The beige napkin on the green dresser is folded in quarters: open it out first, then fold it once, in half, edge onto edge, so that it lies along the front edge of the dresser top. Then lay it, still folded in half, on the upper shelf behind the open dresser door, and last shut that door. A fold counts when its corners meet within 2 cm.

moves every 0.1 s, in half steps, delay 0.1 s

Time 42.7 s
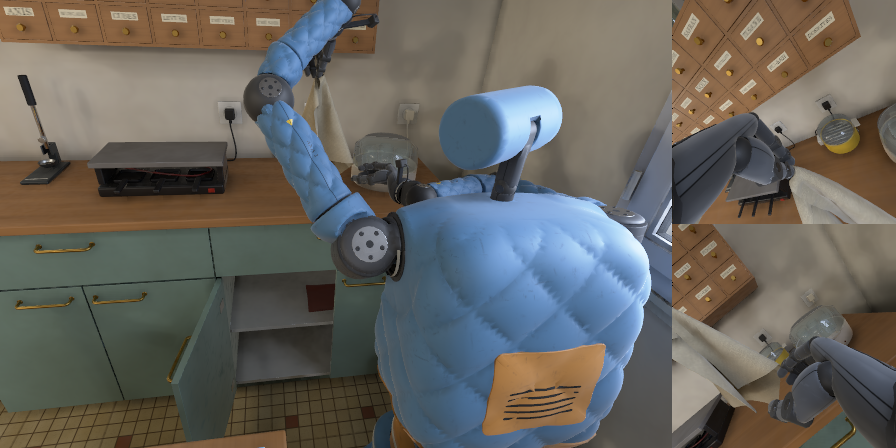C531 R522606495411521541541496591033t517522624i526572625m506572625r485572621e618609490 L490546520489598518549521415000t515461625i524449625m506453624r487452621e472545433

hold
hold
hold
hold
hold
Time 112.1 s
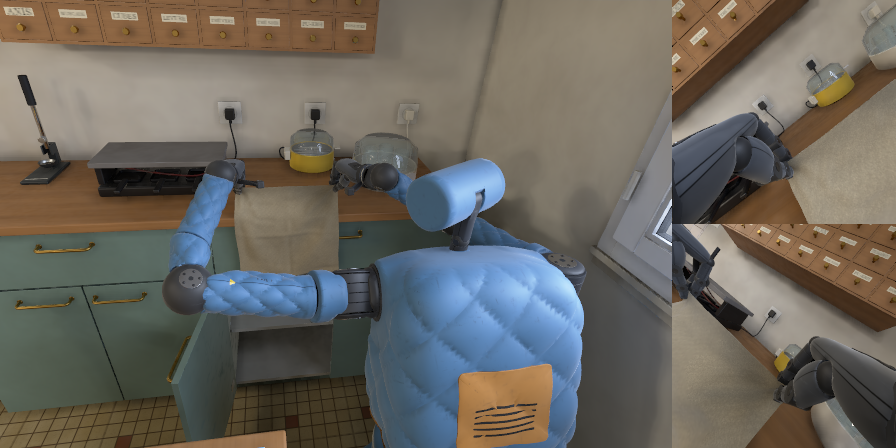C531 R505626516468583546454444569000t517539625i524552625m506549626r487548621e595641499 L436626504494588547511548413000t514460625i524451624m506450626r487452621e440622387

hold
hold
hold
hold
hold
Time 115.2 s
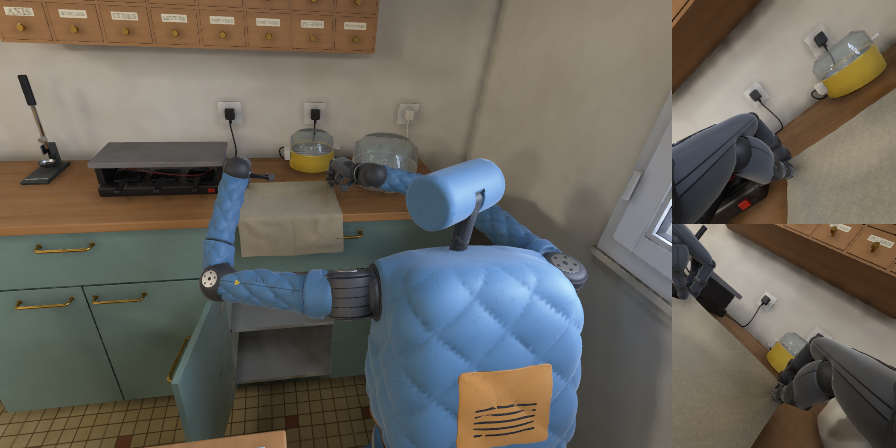C531 R502636548468581549455442567000t517539625i524552625m506549626r487548621e606627504 L433636536489589545521546414000t514460625i524451624m506450626r487452621e439653433

R493504563503500503500e475484487 L493506563500494500500
R493506565e471504486 L491508566
R493508563e461518483 L491506564503496501500
R491508559503500501500e451524478 L492506561503494501500
R491506551e447524471 L495504552
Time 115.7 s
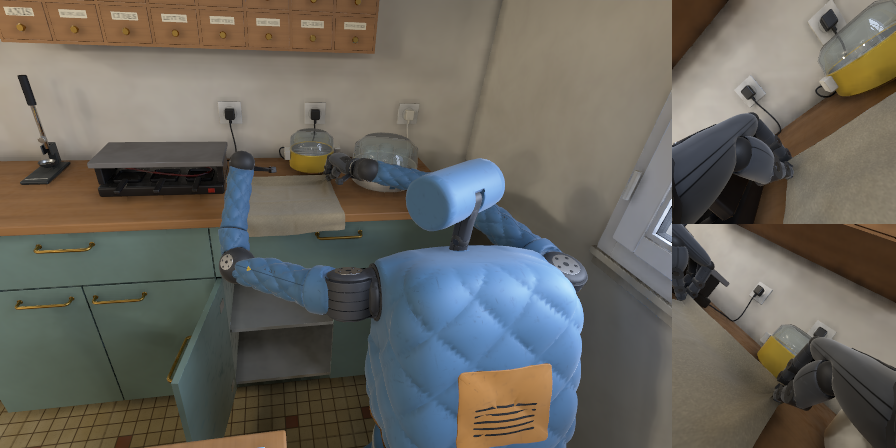C531 R499639566467580550456440567000t517539625i524552625m506549626r487548621e601624501 L430639554488589544525546415000t514460625i524451625m506450626r487452621e446653449

R495504537e451518471 L497502537501496502500
R500502519e466514479 L498500521
Re481510487
R503498497
hold
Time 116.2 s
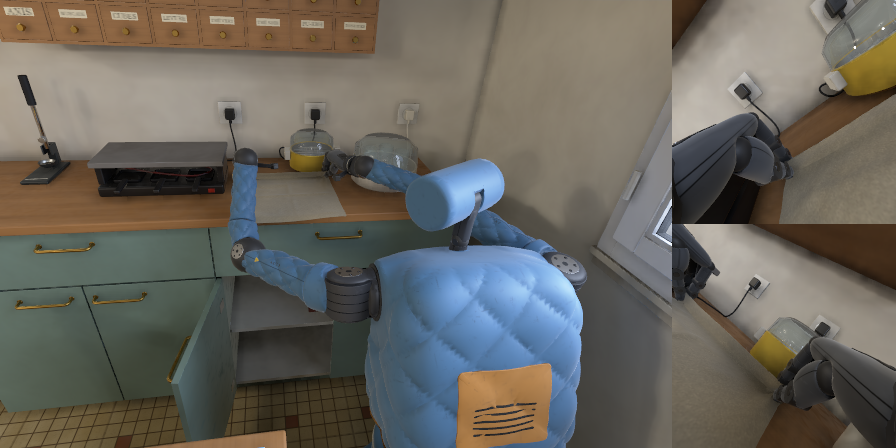C531 R497640576467580551456439566000t517539625i524552625m506549626r487548621e592627496 L428641564486589544527546415000t514460625i524451625m506450626r487452621e451651457

R505500494501500502500
R505498496
hold
hold
hold
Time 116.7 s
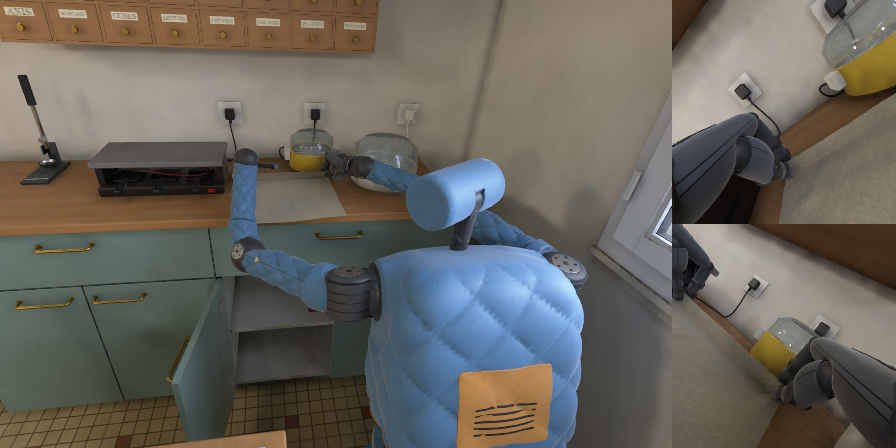C531 R497641576466579551456439566000t517539625i524552625m506549626r487548621e592627496 L428641563485589544527546416000t514460625i524451625m506450626r487452621e451651457

hold
R508496491 L504494499
hold
hold
L501496497
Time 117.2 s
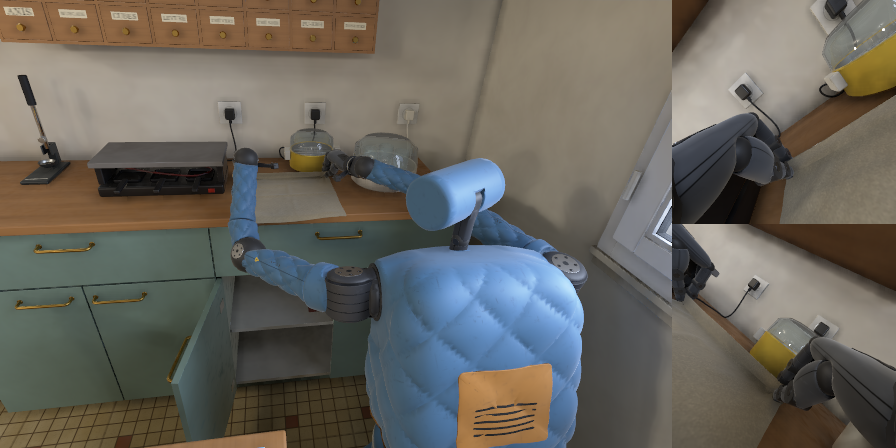C531 R497640576466579551457439566000t517539625i524552625m506549626r487548621e593627497 L428640563485589544527546416000t514460625i524451625m506450626r487452621e451651457

hold
R505498494
hold
R505488494503500501500 L503486497504500499500
R506474494505500503500 L503474495507500502500
R508456491510500505500 L502456493511500503500
R507442489513498508500 L504438492516500503500
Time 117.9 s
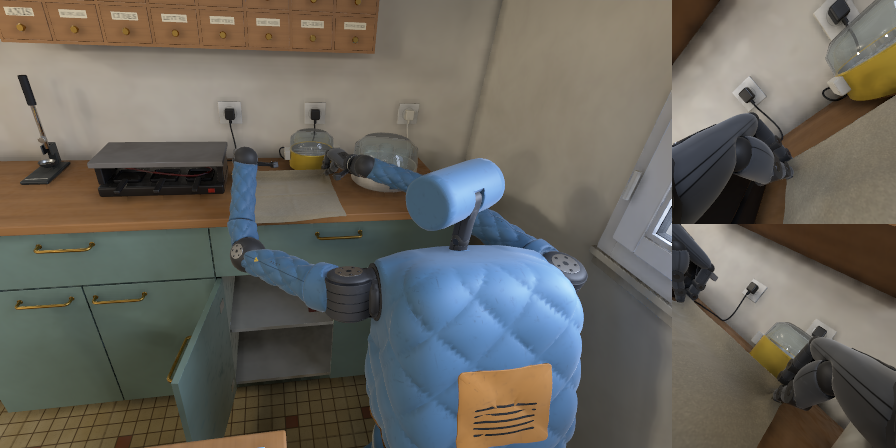C531 R497637575465577553457437564000t517539625i524552625m506549626r487548621e594626497 L428637563485587547527549417000t514460625i524451624m506450626r487452621e451651457

R507434489516498512500 L505430490519500507500
R507430489516500512500e509480501 L503430491519500507500
R506440492513500508500e503482497 L504438492516500505500
R504454492511500507500e499490496 L505452494511500503500
R505472494 L503470497507500502500
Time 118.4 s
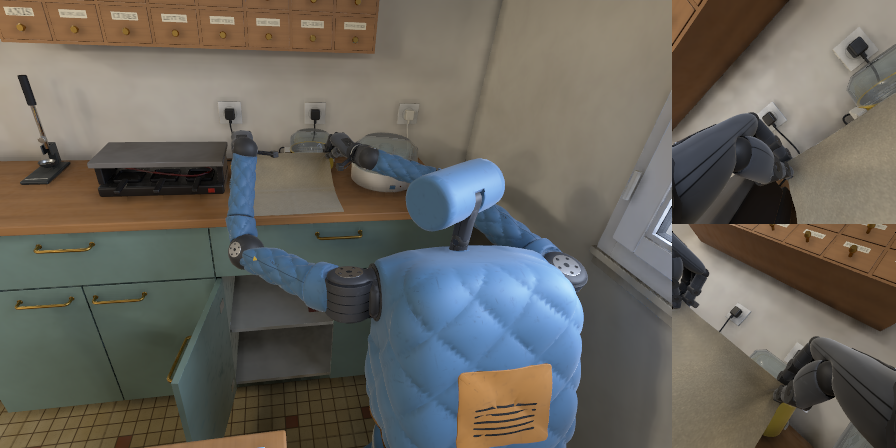C531 R498620574458566562463425555000t517539625i524552625m506549626r487548621e598620498 L429620562481578560524563426000t514461625i524451624m506450626r487452621e450648456

R505486496503500501500
L503494497
hold
hold
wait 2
R504498499
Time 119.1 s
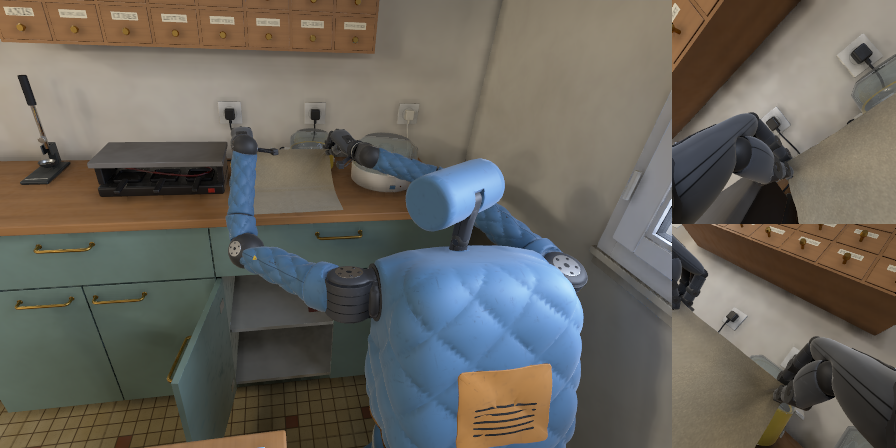C531 R498618573458565564464424553000t517539625i524552625m506549626r487548621e598619498 L429618562481577561524564427000t514461625i524451624m506450626r487452621e450647456

hold
hold
R503496495
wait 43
R506494486 L503494484500504500500
R508492472497504499500 L507490468497508499500
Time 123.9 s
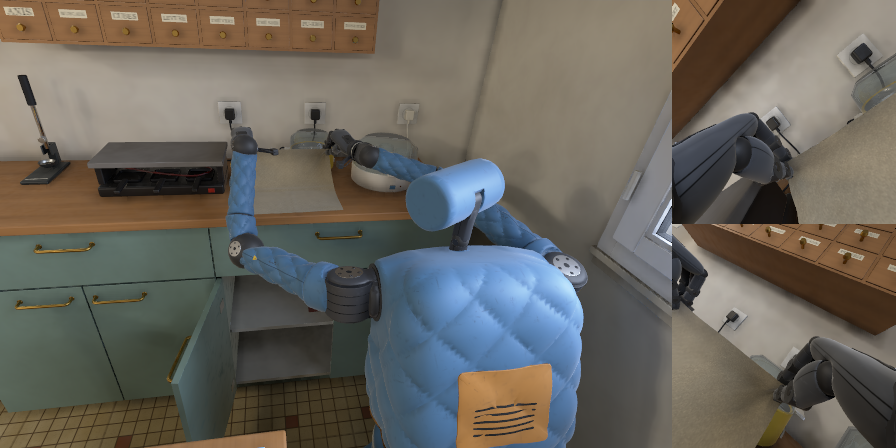C531 R498618574458565564464424553000t517539625i524552625m506549626r487548621e598619498 L429618562481577561524564427000t514461625i524451624m506450626r487452621e450647456

R512486452495508497500 L510486445494512500500
R513484433492508496500 L513484427492516500500
R515486422491506497500e520476502 L515490416491514499500
R515496416490506495500e515476500 L516496411493510498500
R517506415492504494500e513484502 L516506411497506499500
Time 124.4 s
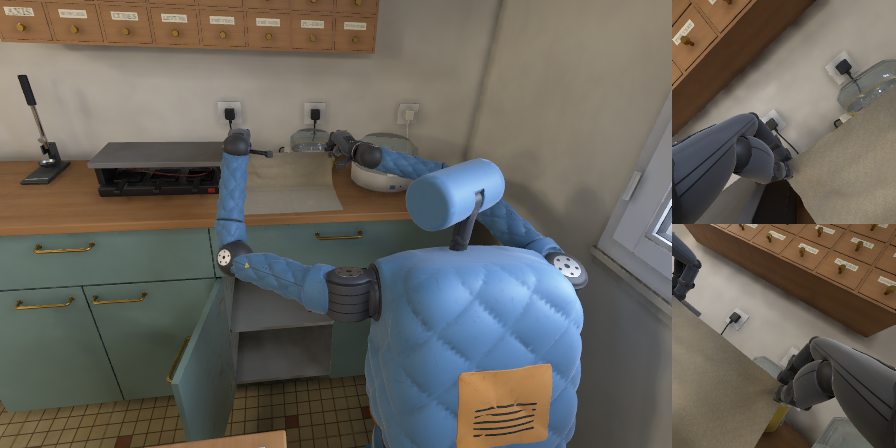C531 R500616560462569562465427559000t517539625i524552625m506549626r487548621e603615500 L431616547488580559516560422000t514461625i524451624m506450626r487452621e444648446

R515514416490500495500e517482501 L515516414
R518522423490500495500e515472495 L515524420e474506403
R516530430490500495500e509482495 L515530426e478492396
R512528446492500494500 L511528442e484474402
R509526462494500495500 L508526460e490450402
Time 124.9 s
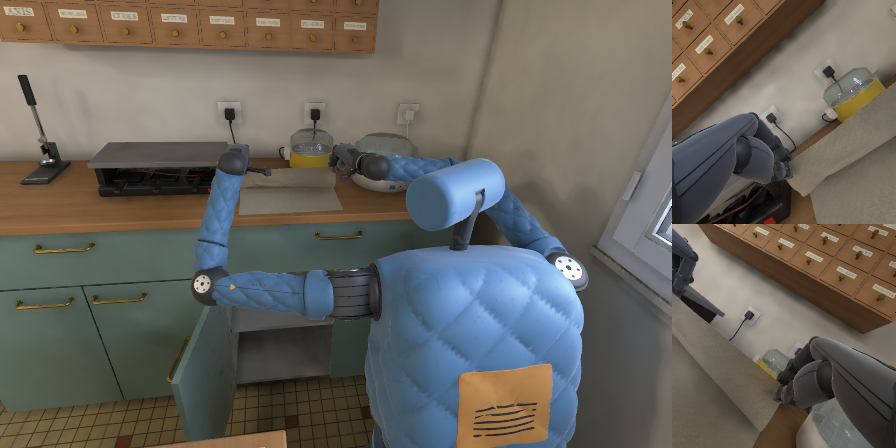C531 R504621538466575557463434565000t517539625i524552625m506549626r487548621e608608499 L435621524489580559514560421000t514461625i524451624m506450626r487452621e436649420

R507522468495500497500 L511520469498502501500e499412402
R508522466495500497500 L510522465e513384402
R510530463494500495500 L508530460e524398411
R508536464494500495500 L503534455
R506534465495500497500 L505538463
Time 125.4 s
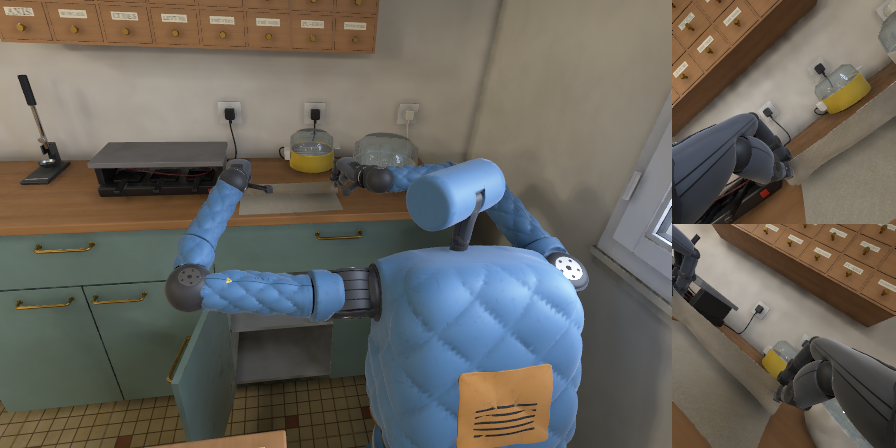C531 R506629528469579553461439568000t517539625i524552625m506549626r487548621e609609500 L437629515489581558513559420000t514460625i524451624m506450626r487452621e438625393

R506532473 L506534471
R506528479 L505528477499500498500
R505522484 L505522484
R505514488 L505514488500500500500
R504508492 L502506493
